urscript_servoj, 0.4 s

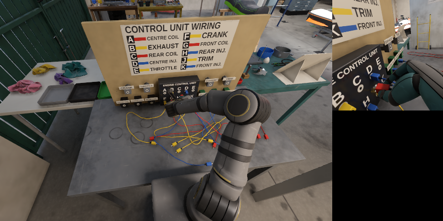R joints 39 40 55 117 59 -66 15, 584 -30 155, 82 8 -57, 9 -100 0, 2, tips 12 29 104, 13 51 105, 6 38 53. Torso joints 588. Base. Head -8 49. Camera 17 148 707, 65 -9 -75, -14 -99 0
servoj([0.6721, 0.7053, 0.9579, 2.0432, 1.0350, -1.1488, 0.2560])
rq_move(248)
set_thumb([0.012, 0.029, 0.104])
set_index([0.013, 0.051, 0.105])
set_middle([0.006, 0.038, 0.053])
set_torso([0.588])
set_base([0.000, 0.000, 0.0000])
set_head([-0.1413, 0.8550])

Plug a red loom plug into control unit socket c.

servoj([0.5302, 0.8744, 0.9014, 1.8259, 1.0586, -1.2591, 0.2116])
rq_move(255)
set_thumb([0.016, 0.054, 0.092])
set_index([0.018, 0.026, 0.093])
set_base([0.000, 0.000, 0.0001])
